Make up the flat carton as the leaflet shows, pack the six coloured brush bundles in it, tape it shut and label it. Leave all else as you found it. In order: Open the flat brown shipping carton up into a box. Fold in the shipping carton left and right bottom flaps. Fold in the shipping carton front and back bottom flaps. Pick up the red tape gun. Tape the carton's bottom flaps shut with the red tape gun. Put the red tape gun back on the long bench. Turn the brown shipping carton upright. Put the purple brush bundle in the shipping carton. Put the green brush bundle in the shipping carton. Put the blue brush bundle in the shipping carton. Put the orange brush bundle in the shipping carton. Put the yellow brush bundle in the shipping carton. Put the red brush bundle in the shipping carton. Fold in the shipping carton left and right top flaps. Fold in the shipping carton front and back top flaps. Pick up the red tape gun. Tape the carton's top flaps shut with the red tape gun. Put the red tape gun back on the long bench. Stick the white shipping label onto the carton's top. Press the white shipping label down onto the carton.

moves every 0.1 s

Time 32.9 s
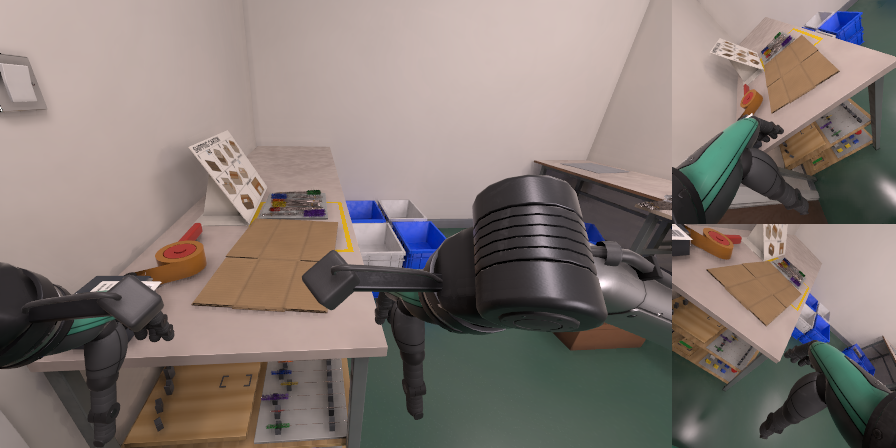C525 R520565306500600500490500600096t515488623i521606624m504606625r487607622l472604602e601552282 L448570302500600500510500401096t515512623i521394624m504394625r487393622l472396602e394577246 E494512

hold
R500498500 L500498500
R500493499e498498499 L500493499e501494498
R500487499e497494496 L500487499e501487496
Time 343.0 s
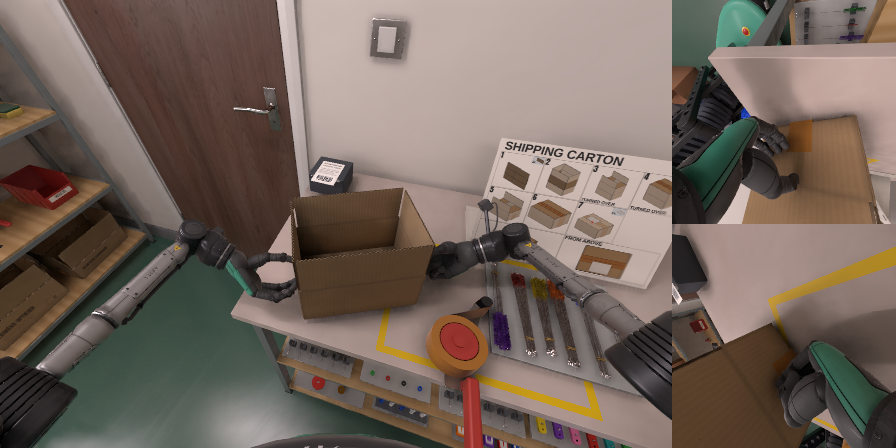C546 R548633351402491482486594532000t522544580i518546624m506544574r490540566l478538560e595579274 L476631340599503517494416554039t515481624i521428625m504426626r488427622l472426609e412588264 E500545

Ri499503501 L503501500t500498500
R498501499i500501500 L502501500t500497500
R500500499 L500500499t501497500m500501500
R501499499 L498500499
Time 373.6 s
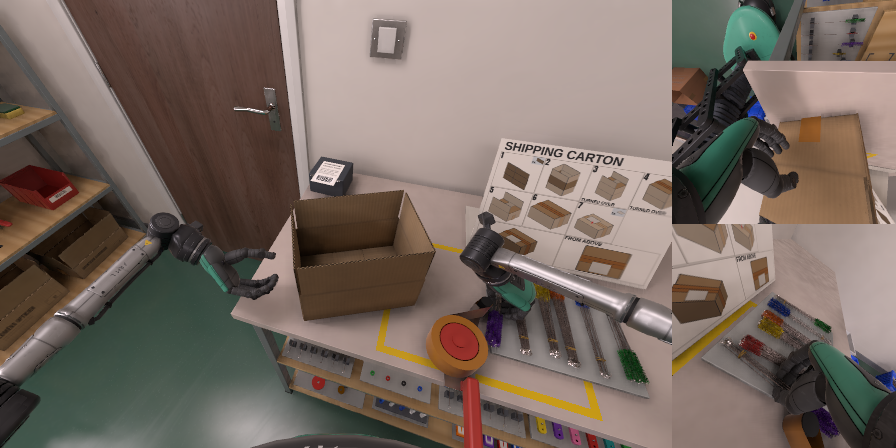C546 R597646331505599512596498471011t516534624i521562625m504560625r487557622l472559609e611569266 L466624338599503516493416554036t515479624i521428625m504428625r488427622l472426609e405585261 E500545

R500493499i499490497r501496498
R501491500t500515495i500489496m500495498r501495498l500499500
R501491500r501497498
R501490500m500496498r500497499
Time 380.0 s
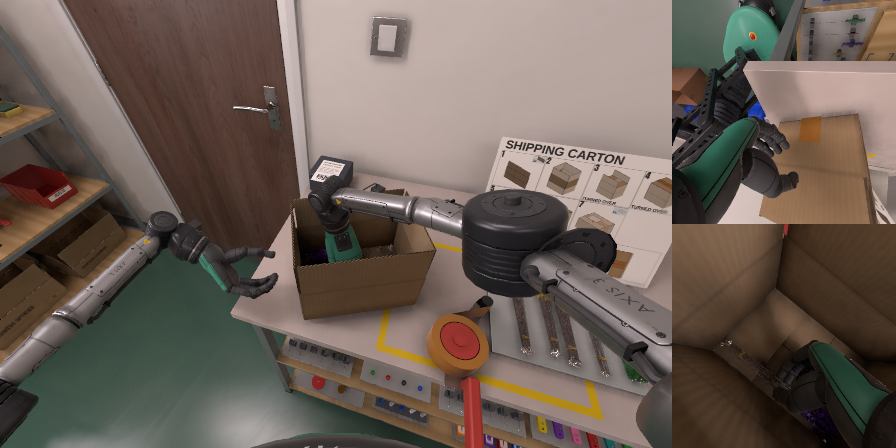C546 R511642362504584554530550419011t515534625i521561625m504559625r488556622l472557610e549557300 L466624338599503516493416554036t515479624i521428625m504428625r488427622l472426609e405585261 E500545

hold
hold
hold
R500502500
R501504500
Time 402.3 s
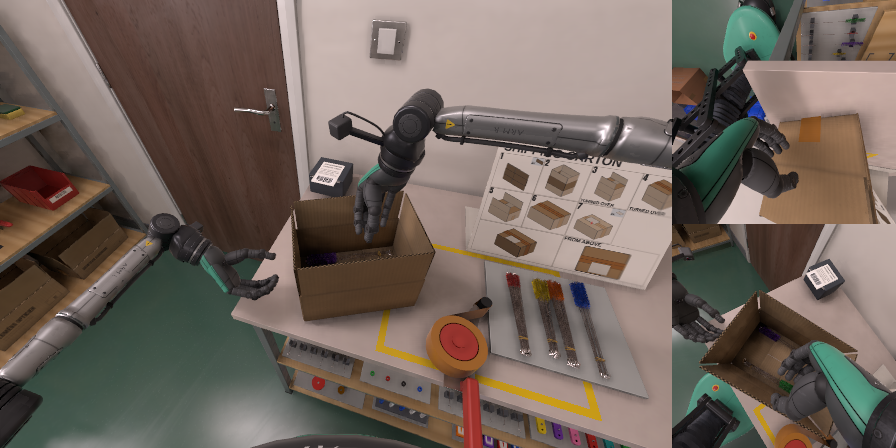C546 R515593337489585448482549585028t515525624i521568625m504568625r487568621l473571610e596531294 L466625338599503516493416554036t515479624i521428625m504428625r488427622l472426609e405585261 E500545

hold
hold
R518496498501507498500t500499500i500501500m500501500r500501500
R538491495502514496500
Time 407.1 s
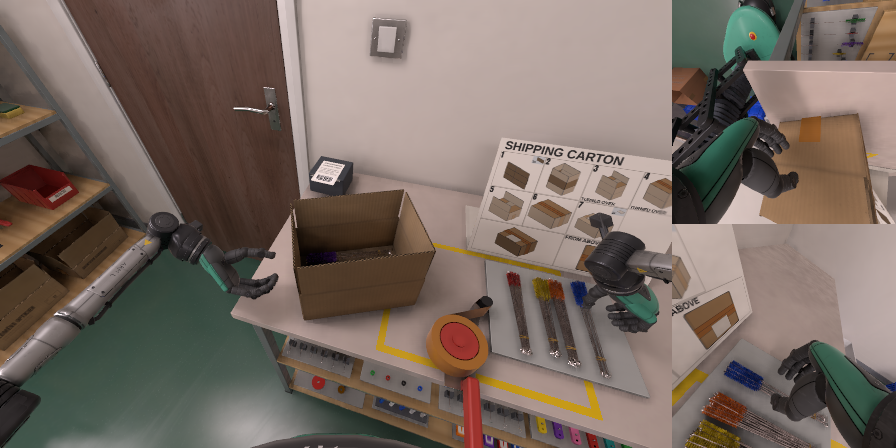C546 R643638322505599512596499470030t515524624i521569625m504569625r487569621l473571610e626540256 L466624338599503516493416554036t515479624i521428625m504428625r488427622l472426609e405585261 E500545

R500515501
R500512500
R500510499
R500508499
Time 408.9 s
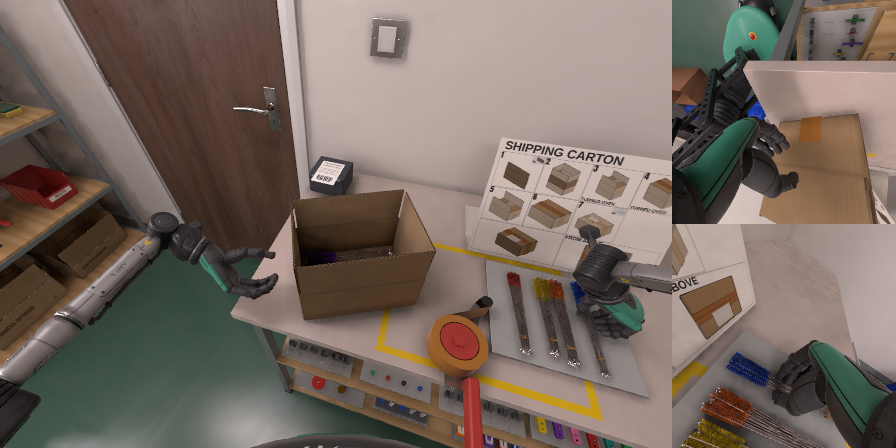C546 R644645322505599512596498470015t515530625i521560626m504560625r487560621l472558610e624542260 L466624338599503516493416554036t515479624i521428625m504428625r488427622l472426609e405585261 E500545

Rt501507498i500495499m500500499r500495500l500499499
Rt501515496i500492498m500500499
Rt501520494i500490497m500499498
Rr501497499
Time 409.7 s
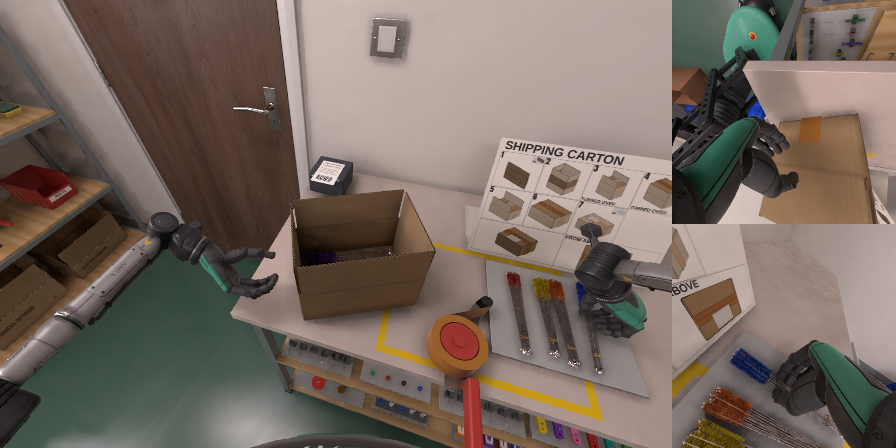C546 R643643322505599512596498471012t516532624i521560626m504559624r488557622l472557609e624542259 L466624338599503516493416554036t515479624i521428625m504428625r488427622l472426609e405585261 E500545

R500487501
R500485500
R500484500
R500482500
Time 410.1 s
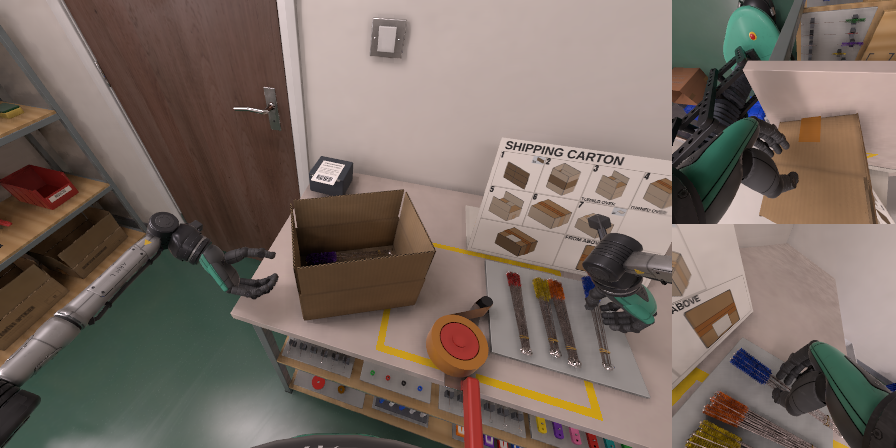C546 R643637322505599512596499471012t516532624i520560626m504559624r488557622l472557609e626540256 L466624338599503516493416554036t515479624i521428625m504428625r488427622l472426609e405585261 E500545

R500485499
R499492499
Rt500516495r500496498
hold
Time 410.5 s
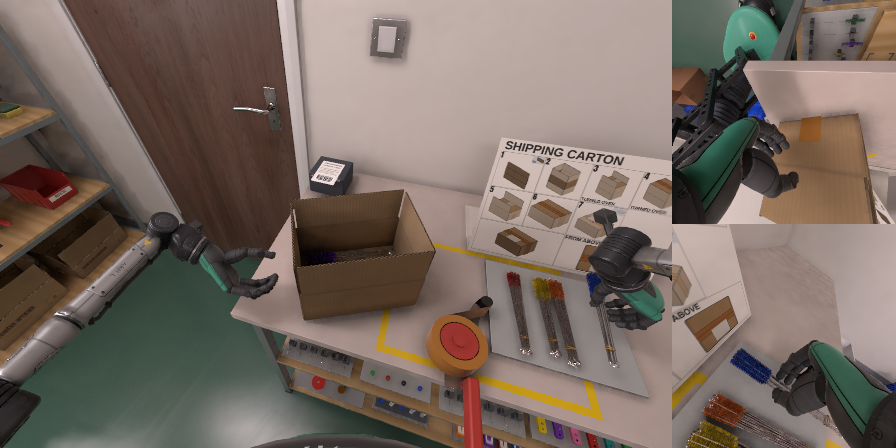C546 R643634322505599512596498471012t516532624i520560626m504559624r488556622l472557609e627539254 L466624338599503516493416554036t515479624i521428625m504428625r488427622l472426609e405585261 E500545

hold
hold
R494487501499497500500
R489475502499494501500
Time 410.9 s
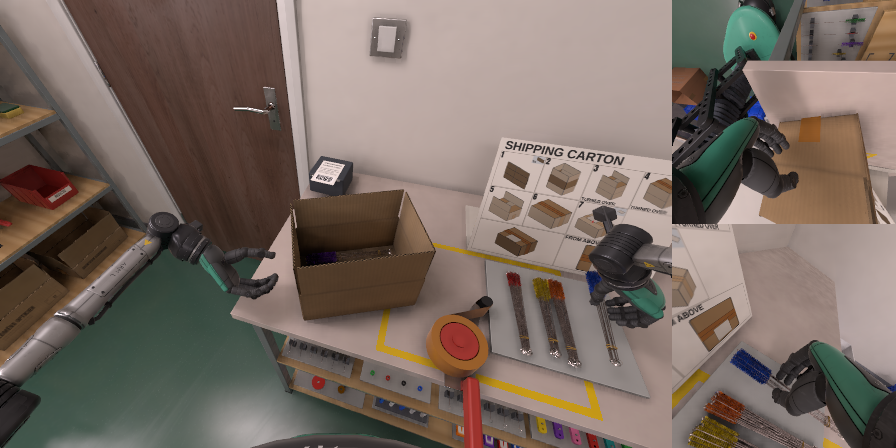C546 R642631322505599511596499473012t516532624i520560626m504559624r487556621l472557609e627538253 L466624338599503516493416554036t515479624i521428625m504428625r488427622l472426609e405585260 E500545

R486469502499493501500
R485470501499493501500
R483472502499493501500
R482475502499492502500
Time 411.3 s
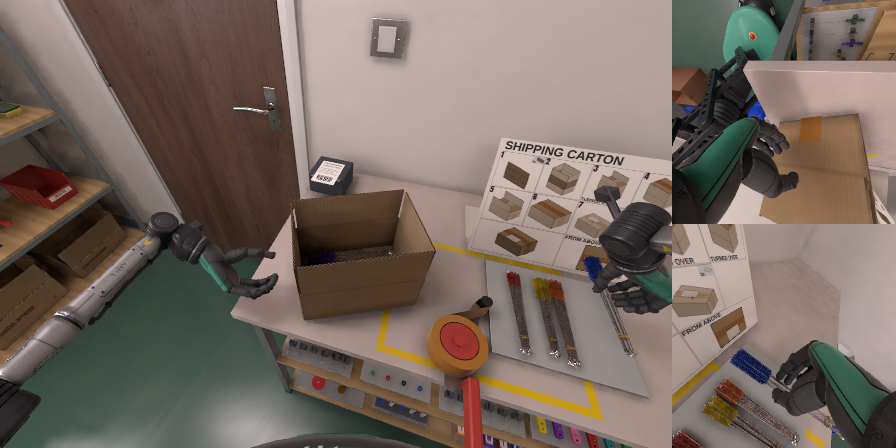C546 R635619323502599511599500483012t516532624i520560626m504559624r487556621l472557609e629536247 L466624338599503516493416554036t515479624i521428625m504428625r488427622l472426609e405585261 E500545

R480477503499489502500
R479478504498486503500t499516495m501499500r501498499
R477478505498484503500
R476478505498483503500
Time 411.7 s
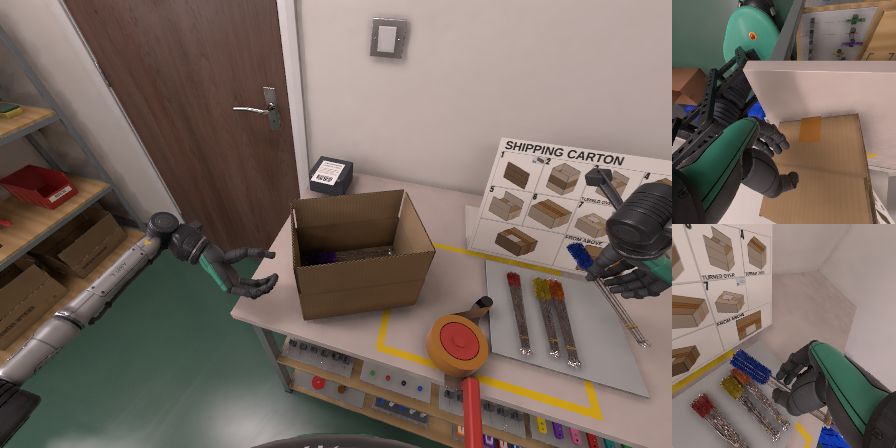C546 R626609324497600508600503504012t515532624i520560626m504560625r488557622l472557609e629534243 L466624338599503516493416554036t515479624i521428625m504428625r488427622l472426609e405585261 E500545

R474478505498483503500
R472479505497483503500
R470480506497483503500
R470482505498483504500
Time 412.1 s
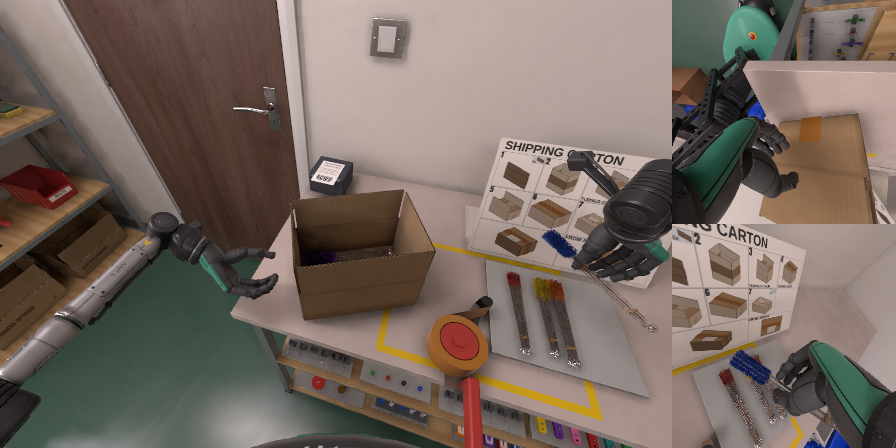C546 R614601326491600503596508528012t515532624i520560626m504560625r488557622l472557609e630534242 L466624338599503516493416554036t515479624i521428625m504428625r488427622l472426609e405585261 E500545

R469483505498483504500
R467485505498483503500
R466486505498482503500
R467487505498482503500
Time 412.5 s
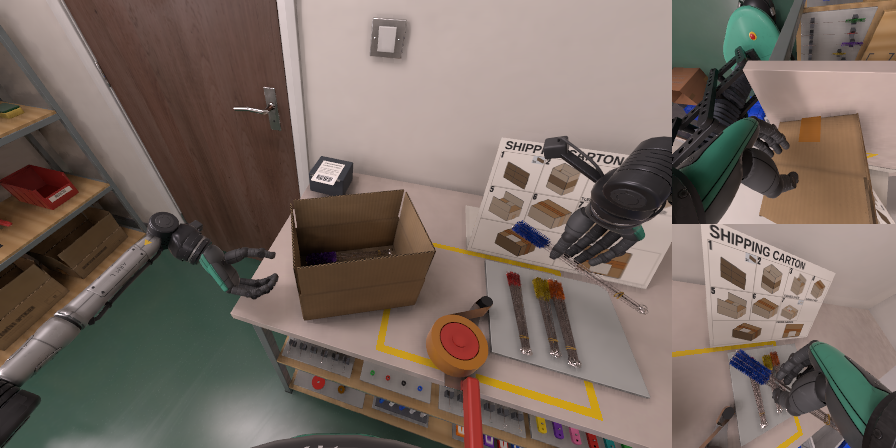C546 R602595328487599498587512548012t515532624i520560626m504560625r488557622l472557609e629533243 L466624338599503516493416554036t515479624i521428625m504428625r488427622l472426609e405585261 E500545

R468488505498483504500
R468490506498483504500e498493512 Le500500499
R466492506498483503500
R465492507498483503500
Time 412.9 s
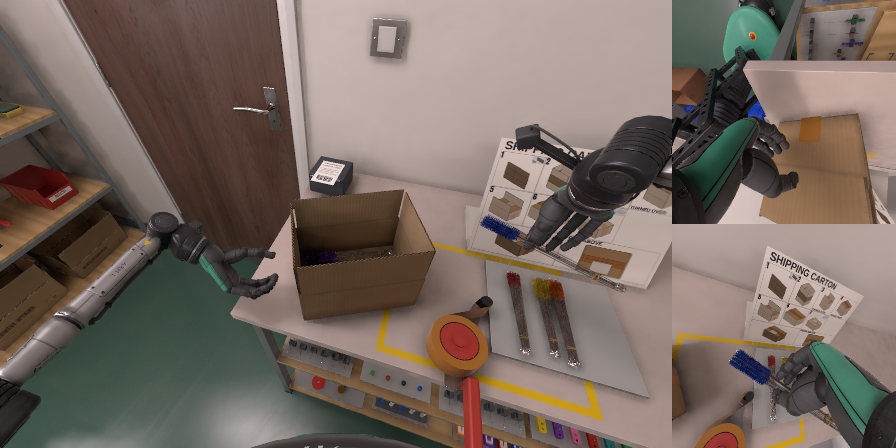C546 R586591330484598490570518569012t515532624i520560626m504560625r488557622l472557609e628530248 L466624338599503517493416554036t515479624i521428625m504428625r488427622l472426609e405585261 E500545

R464493505497483503500
R464492506498483503500
R463493506498483504500
R462495505498483504500
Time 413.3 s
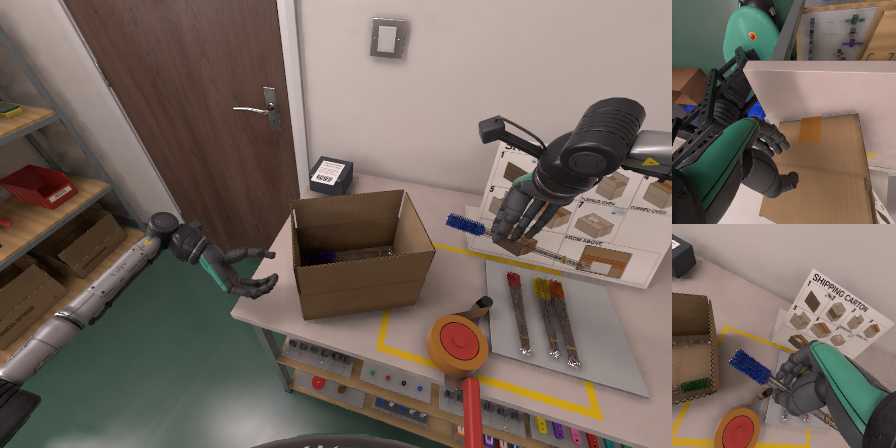C546 R570588332483597482549524584012t515532624i520560626m504560625r488557622l472557609e626528256 L466624338599503516493416554036t515479624i521428625m504428625r488427622l472426609e405585261 E500545

R462495506498482504500
R462496506498482503500
R461496507498483503500
R461496507498483503500
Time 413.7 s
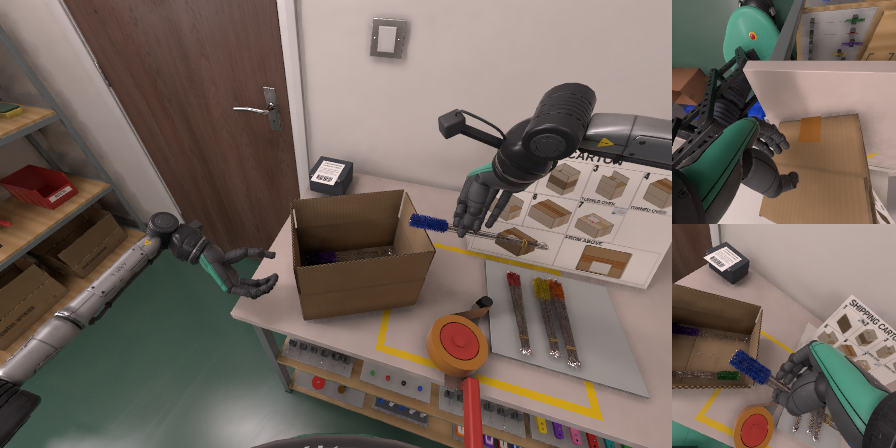C546 R554586334484596475526528592012t515532624i520560626m504560625r488557622l472557609e622527266 L466624338599503516493416554036t515479624i521428625m504428625r488427622l472426609e405585261 E500545

R462497507498483504500i500487495e484493524
R462498506498484504500
R463498506498486503500
R464498505499488502500
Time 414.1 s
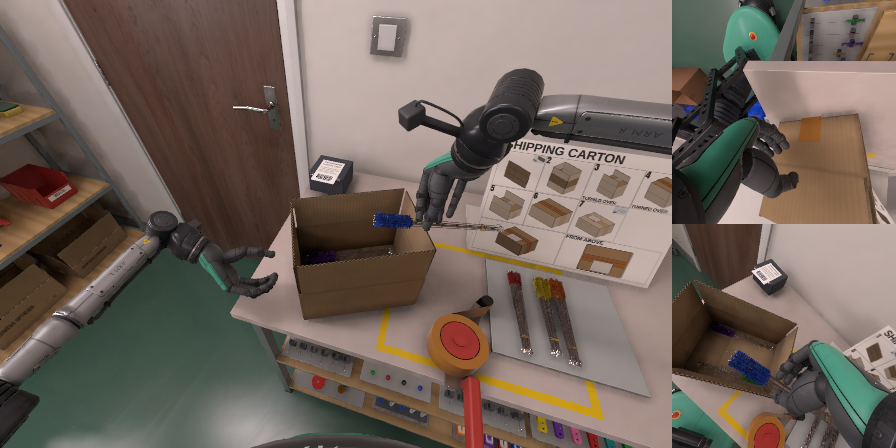C546 R539585337487594469503532595012t515532624i521559625m504559625r488557622l472557609e615524276 L466623338599503517493416554036t515479624i521428625m504428625r488427622l472426609e405585260 E500545

R464500505499490502500
R464502505499491502500
R465503506499492502500
R466504506500492502500
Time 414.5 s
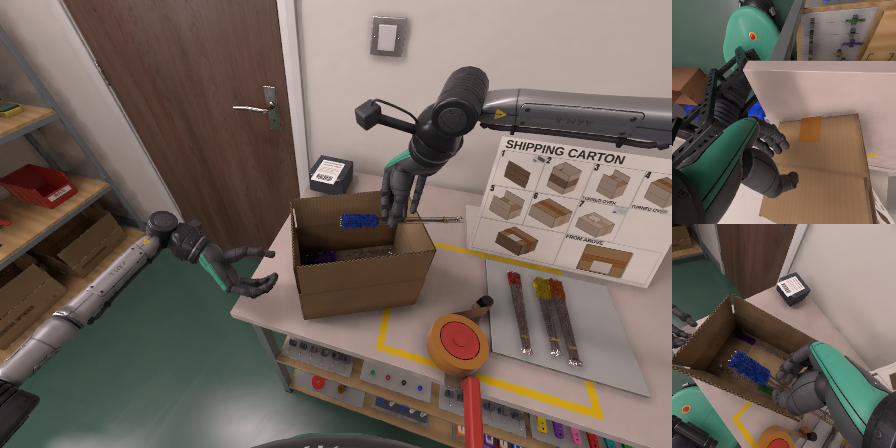C546 R524586339489593465490534594012t515532624i521559625m504559625r488557622l472557609e606524286 L466623338599503517493416554036t515479624i521428625m504428625r488427622l472426609e405585260 E500545

R465506505500492502500
R465506504499491502500
R466507504499491502500
R469507505500492502500
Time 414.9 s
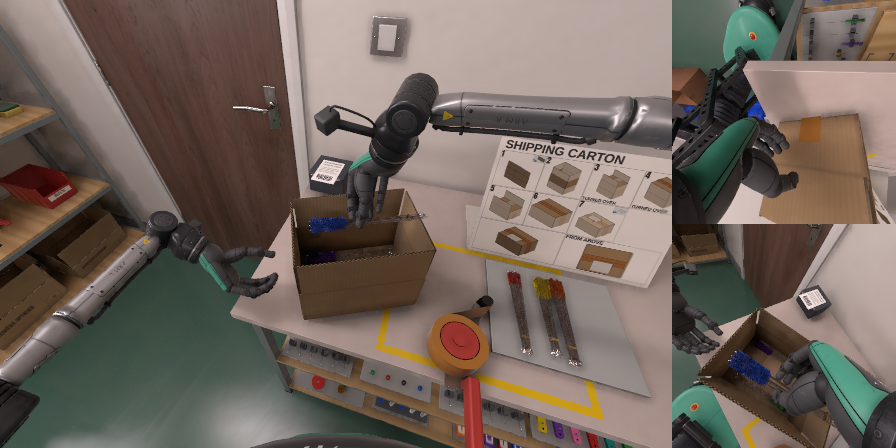C546 R510589341491592463477534591012t515532624i521559625m504559625r488557622l472557609e596526294 L466623338599503517493416554036t515479624i521428625m504428625r488427622l472426609e405585260 E500545

R480504503500496501500
hold
hold
hold
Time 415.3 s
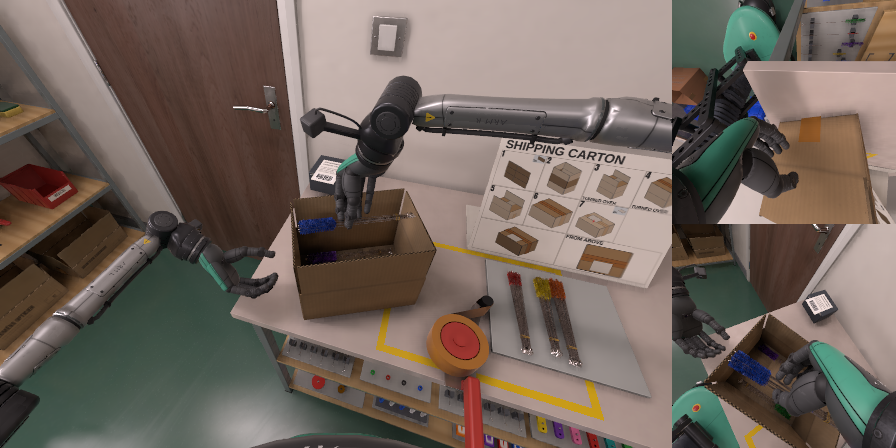C546 R506589341492592463475534591012t515532624i521559625m504559625r488557622l472557609e592527296 L466623338599503516493416554036t515479624i521428625m504428625r488427622l472426609e405585260 E500545

Rt501516495i499488496r500497499
R500502500
R500514500497500499500e496502502
R500527500494500498500
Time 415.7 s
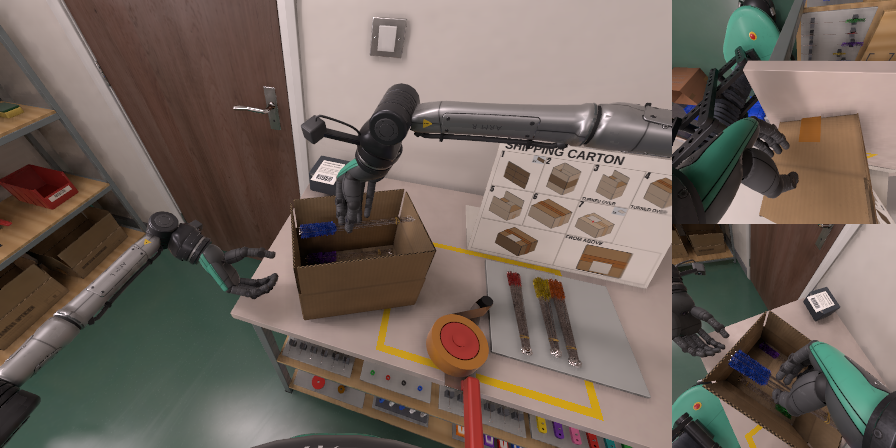C546 R506594341493591460476537590012t515532624i521559626m504559625r488557622l472557609e591528297 L466624338599503516493416554036t515479624i521428625m504428625r488427622l472426609e405585261 E500545

R500535500493500498500
R500539499493500499500
R501538500495500499500
R501538500
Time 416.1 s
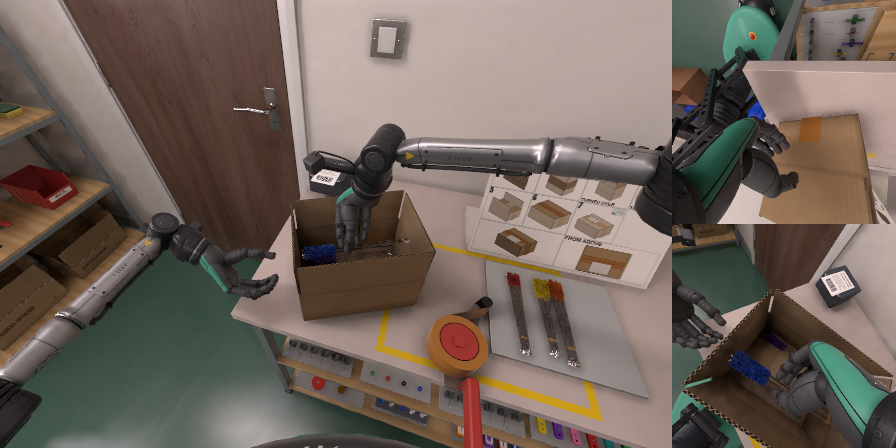C546 R506609341494588452476545586012t515532624i521559626m504559625r488557622l472557609e587535299 L466625338599503516493416554036t515479624i521428625m504428625r488427622l472426609e405585261 E500545

R500539499
R500540499500500500500
R500540499
R501539499
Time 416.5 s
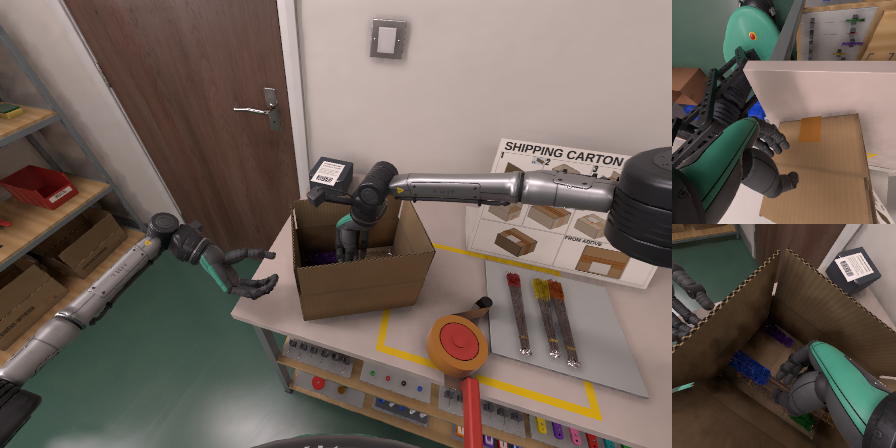C546 R507626340495587452476546586012t515532624i521559626m504559625r488557622l472557609e584543299 L466624338599503516493416554036t515479624i521428625m504428625r488427622l472426609e405585261 E500545

R501536498
R500533499t502516495m499500500
R500528499
R499524499
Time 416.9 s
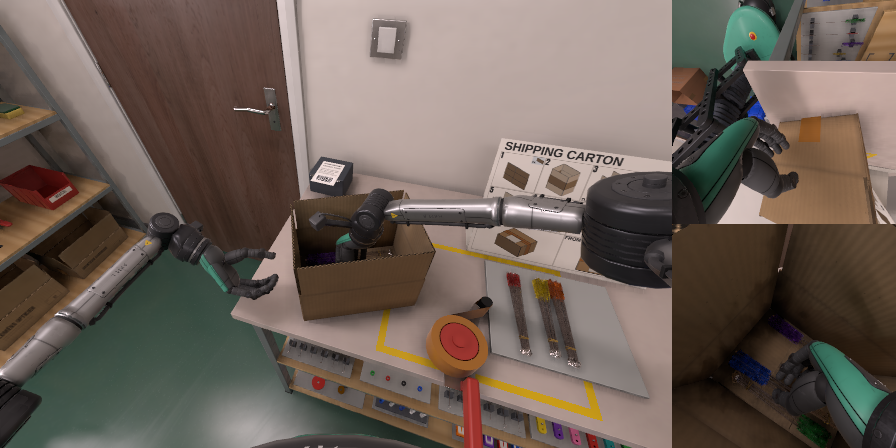C546 R506639340495587452476546586012t515532624i521559626m504560625r488557622l472557609e580550299 L466624338599503516493416554036t515479624i521428625m504428625r488427622l472426609e405585261 E500545

R500517499
R500513499
R500508500
R500506500
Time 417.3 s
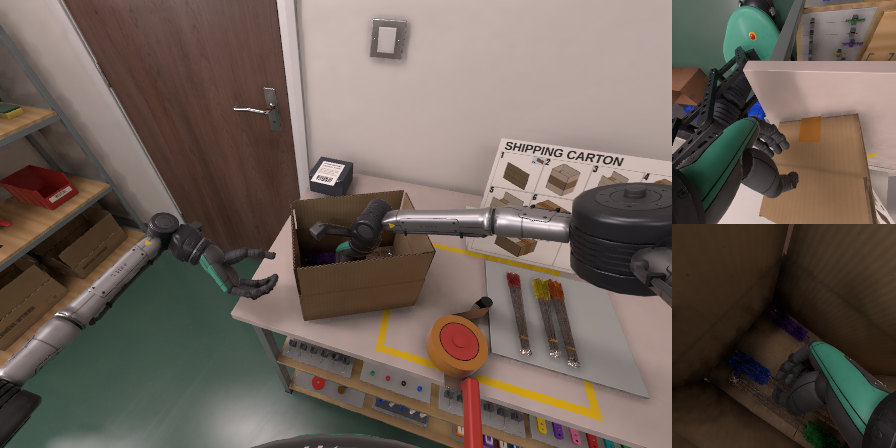C546 R506645340494587452476546586012t515532624i521559626m504560625r488557622l472557609e579553299 L466624338599503516493416554036t515479624i521428625m504428625r488427622l472426609e405585261 E500545

hold
hold
Rm501497498
hold
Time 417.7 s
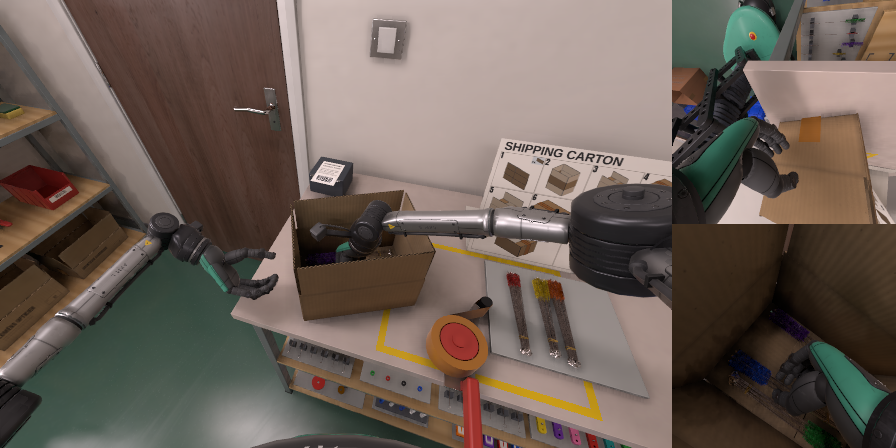C546 R506645340494588452476545586012t515532624i521559626m504559624r488557622l472557609e578553299 L466624338599503516493416554036t515479624i521428625m504428625r488427622l472426609e405585261 E500545

Rt501512497i500491497m500498499r500498499
Rt500504499i500497499m499500500r500499500
Rt500499500i500501500m499501501r500501500
Rt500499500i500502500m500502501r500502500l500502500
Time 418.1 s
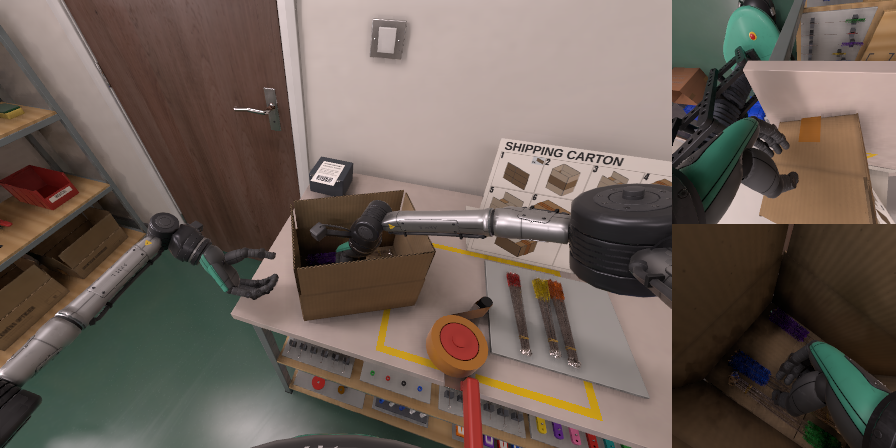C546 R506645340494588452476545586015t515530625i521560626m503560625r487558622l472557609e578553299 L466624338599503516493416554036t515479624i521428625m504428625r488427622l472426609e405585261 E500545

Rt500499500i500502500m500503501r500502500l500503500
Rt500498500i500502500m500504500r500503500l500504500
Rt500495500i500507500m500506500r500507500l500507500
Rt500496500i500506500r500508500l500509500
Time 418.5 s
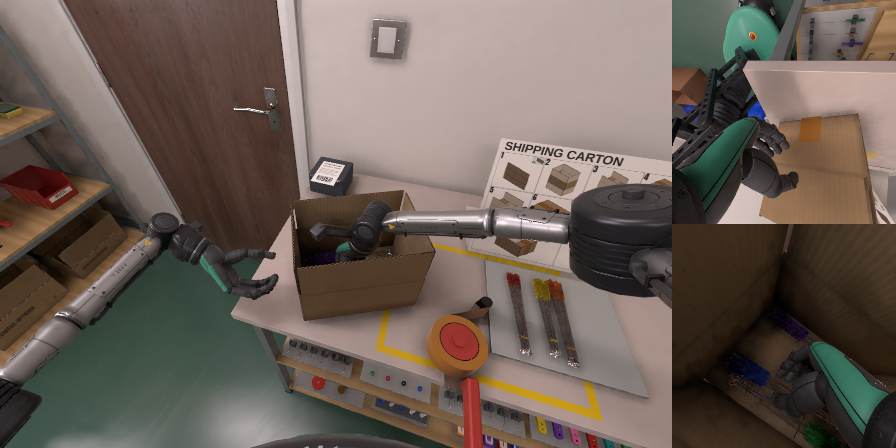C546 R506645340494588452476546586023t515526625i521564626m503564625r487563622l472563609e578553299 L466624338599503516493416554036t515479624i521428625m504428625r488427622l472426609e405585261 E500545

Rt500498500l500508500
Rt500501500m501503501
Ri500502500
Rm501503501
Rm500503501r500502500
Rm500504501
hold
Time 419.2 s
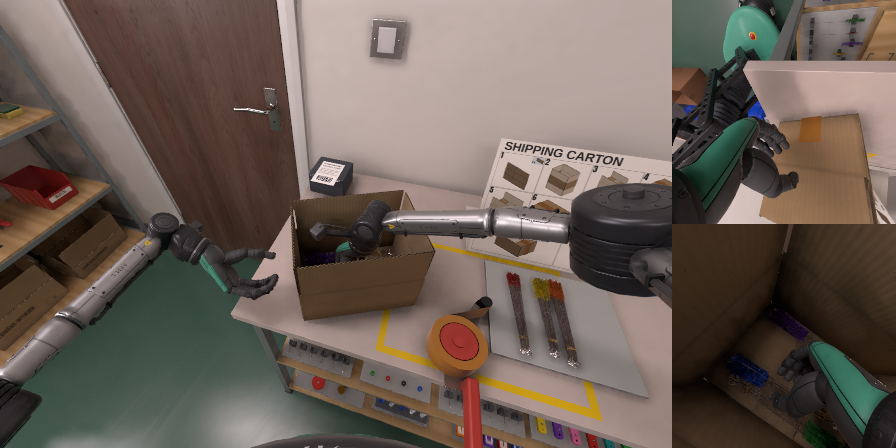C546 R506645340495588452476545586025t515527625i521568625m504566625r488568621l473569609e578553299 L466624338599503516493416554036t515479624i521428625m504428625r488427622l472426609e405585261 E500545

hold
R500496500
R500490501m499504501
R500483501i500499500m499501501
R500479501m500498500r500499500
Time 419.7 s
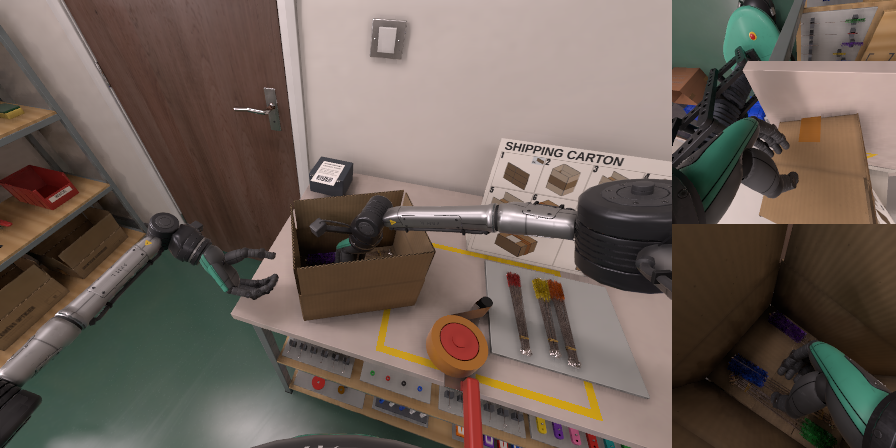C546 R507641340494588452476545586027t515527625i521568625m504570626r487569622l473569609e580552299 L466624338599503516493416554036t515479624i521428625m504428625r488427622l472426609e405585261 E500545

R500472501e506483503
R500466502
R500459502
R500455502
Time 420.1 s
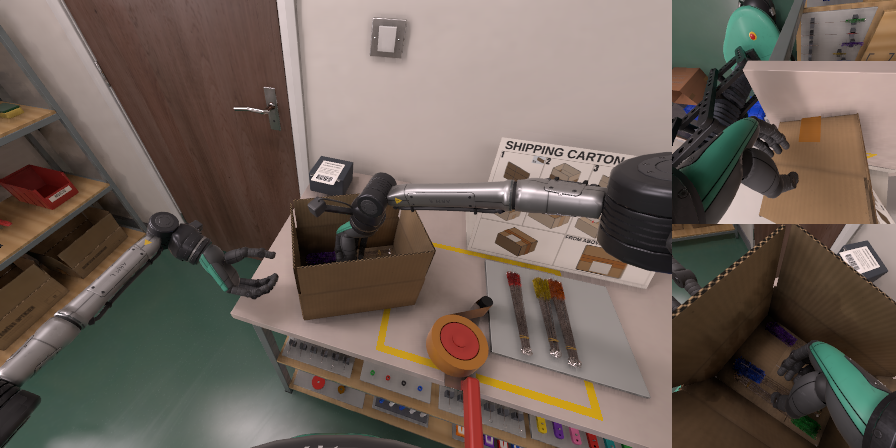C546 R506627341494588452476545586026t515527625i521567625m504568626r487568622l473569609e583544299 L466624338599503517493416554036t515479624i521428625m504428625r488427622l472426609e405585261 E500545

R500452501
R499450501
R500446500
R500446499
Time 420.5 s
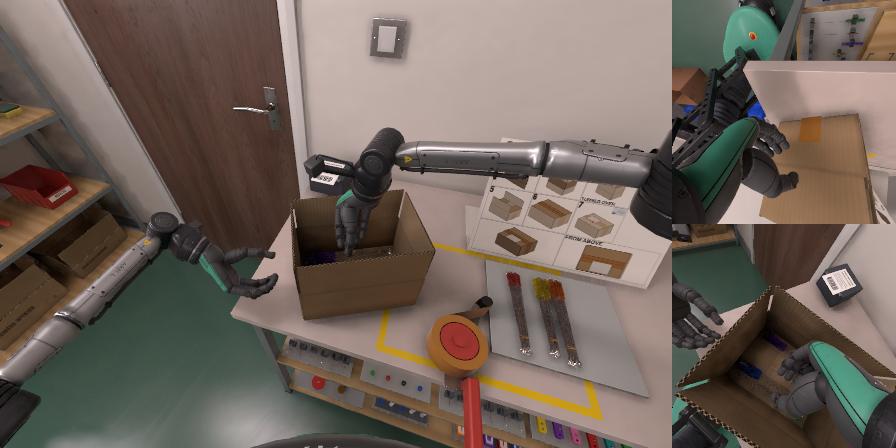C546 R506606341494588453476545586026t515527625i521567625m504567626r487568622l473569609e587534299 L466624338599503516493416554036t515479624i521428625m504428625r488427622l472426609e405585261 E500545

R502454500500502499500
R502467500500504499500
R502482500
R501494500
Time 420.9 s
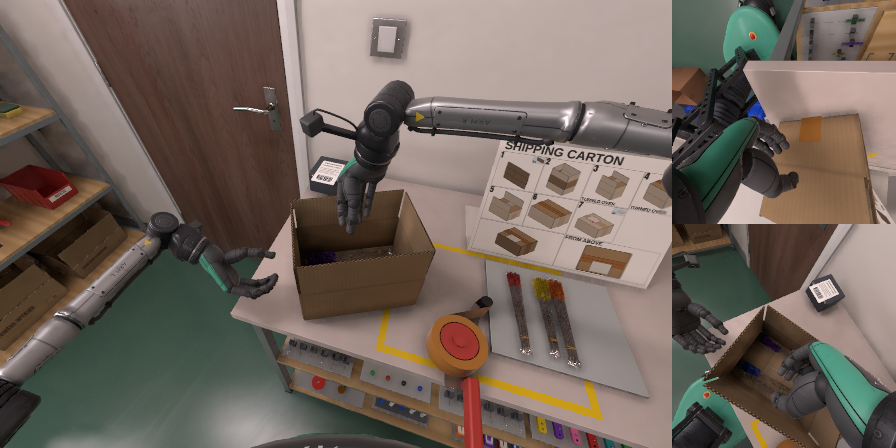C546 R507592341493588453480545587026t515527625i521567625m504567626r487568622l473569609e588528298 L466624338599503516493416554036t515479624i521428625m504428625r488427622l472426609e405585261 E500545

hold
hold
R517496497501507498500t500499500i500501500m500501500r500501500l500502500
R535492494502514496500e526488485
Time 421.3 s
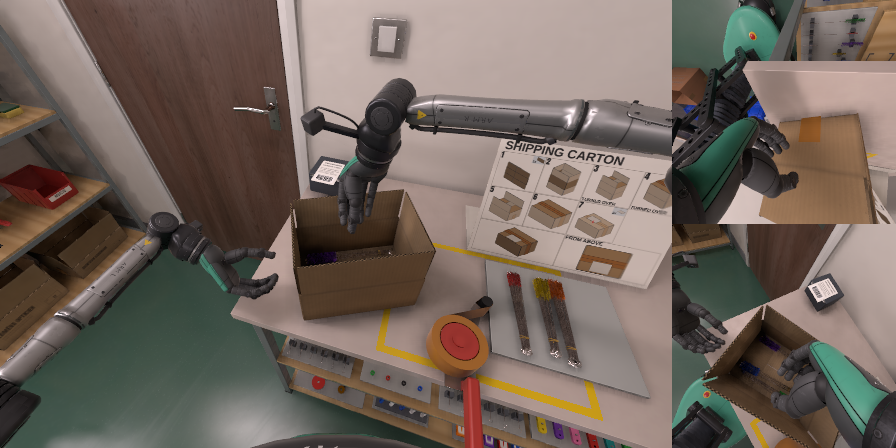C546 R509591341493588453483545588026t515526625i521567625m504568626r487568622l473570609e590528297 L466624338599503516493416554036t515479624i521428625m504428625r488427622l472426609e405585260 E500545

R549491493503517496500
R552493492503517496500
R548498493502517496500
R539499495502517496500
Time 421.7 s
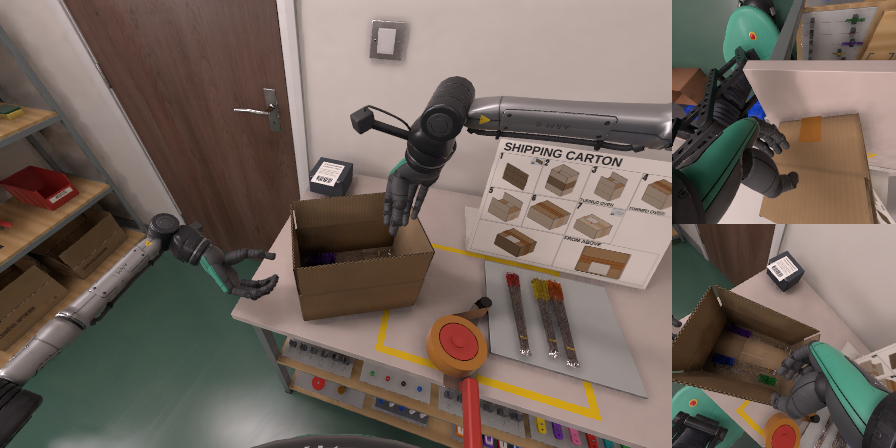C546 R529590338487591460508541591027t515526625i521568625m504568626r487569622l473571609e604525288 L465625338599503516494416554036t515479624i521428625m504428625r488427622l472426609e405585261 E500545

R534501497502517495500
R532502497502517495500
R531503496502517495500
R530502495503517495500
